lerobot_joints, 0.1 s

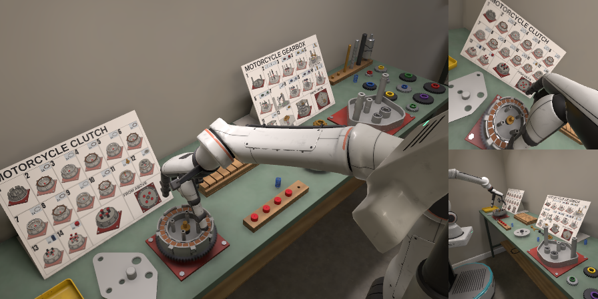R joints -36 -5 115 -21 42 9, 490 318 985, -6 1 -100, 92 39 -5, 99, tips 22 -15 176, 21 148 176, 9 62 105, -14 57 94, -30 55 85. Torso joints 415. Base. Camera -196 434 1727, 74 -25 -63, -33 -95 -1
{"j1.pos": -36.1, "j2.pos": -4.5, "j3.pos": 115.2, "j4.pos": -20.5, "j5.pos": 41.7, "j6.pos": 9.4, "grip.pos": 72, "thumb_x.pos": 21.5, "thumb_y.pos": -14.7, "thumb_z.pos": 175.5, "index_x.pos": 21.2, "index_y.pos": 148.4, "index_z.pos": 176.2, "middle_x.pos": 8.8, "middle_y.pos": 62.1, "middle_z.pos": 105.4, "ring_x.pos": -14.1, "ring_y.pos": 57.3, "ring_z.pos": 94.1, "little_x.pos": -30.0, "little_y.pos": 55.3, "little_z.pos": 84.8, "t1.pos": 414.6, "forward.pos": 0.0, "left.pos": 0.0, "turn_left.pos": 0.0}

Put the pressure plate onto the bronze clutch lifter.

{"j1.pos": -35.3, "j2.pos": -4.8, "j3.pos": 115.4, "j4.pos": -19.5, "j5.pos": 41.6, "j6.pos": 7.6, "grip.pos": 71, "thumb_x.pos": 21.6, "thumb_y.pos": -12.2, "thumb_z.pos": 176.0, "index_x.pos": 21.3, "index_y.pos": 146.1, "index_z.pos": 177.1, "middle_x.pos": 8.9, "middle_y.pos": 62.1, "middle_z.pos": 105.1, "ring_x.pos": -14.1, "ring_y.pos": 57.4, "ring_z.pos": 93.7, "little_x.pos": -30.4, "little_y.pos": 55.1, "little_z.pos": 85.1, "t1.pos": 414.6, "forward.pos": 0.1, "left.pos": 0.0, "turn_left.pos": 0.0}
